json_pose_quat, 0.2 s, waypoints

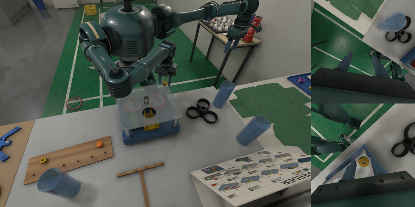R 292 29 166, 0 0 -100, 78 62 0, 42. L 417 412 292, 0 0 -100, -7 -100 0, 60. Base. Camera 730 -407 693, -50 42 -76, 64 77 1
{"right": {"position": [0.292, 0.029, 0.166], "rotation": [0.002, -0.436, -0.900, 0.001], "gripper": 0.042}, "left": {"position": [0.417, 0.412, 0.292], "rotation": [0.001, 0.999, -0.036, 0.000], "gripper": 0.060}, "base": [0.000, 0.000, 0.000]}

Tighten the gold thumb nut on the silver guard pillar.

{"right": {"position": [0.293, 0.028, 0.166], "rotation": [0.002, -0.222, -0.975, 0.001]}}
